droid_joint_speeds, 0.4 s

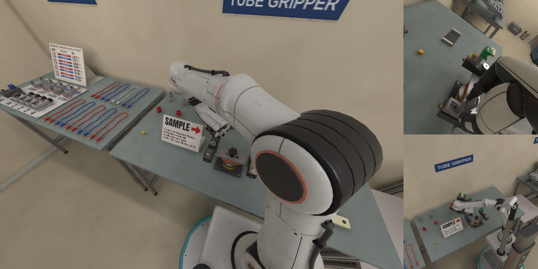R joints -51 15 91 -70 129 98, 427 281 169, 5 0 -100, -3 -100 0, 12, tips 22 42 177, 22 89 178, 9 64 89, -15 61 79, -31 59 72. Torso joints 400. Base. Camera 13 187 643, 61 24 -76, 38 -93 0

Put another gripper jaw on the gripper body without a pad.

[0.00, -0.02, 0.00, -0.02, 0.03, -0.02, 0.87, 0.000, -0.020, 0.003, -0.001, 0.023, 0.003, 0.000, 0.000, 0.000, 0.000, 0.000, 0.000, 0.000, 0.000, 0.000, 0.000, 0.000, 0.000, 0.000]
